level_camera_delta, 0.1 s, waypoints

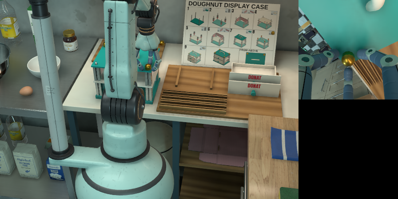R -34 904 1379, 0 100 0, 95 0 30, 39, tips 0 -28 147, 23 14 146, -24 14 147. Base. Camera 1088, -2 61 79, 100 3 0

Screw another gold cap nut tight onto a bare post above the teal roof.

R499500500500426500501t500499500i501501500m499500500 B500500500
